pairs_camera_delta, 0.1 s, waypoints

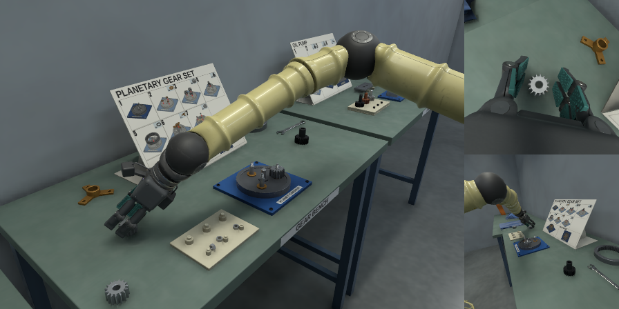R -246 143 816, -68 63 39, 10 -44 89, 58. Base. Camera 530, 0 -90 -44

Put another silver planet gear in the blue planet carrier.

position x=+1 y=+0 z=+1 rotation rx=+0.0 ry=+0.3 rz=+0.0 grip=-1 | base forward=+0 left=+0 turn_left=+0.0
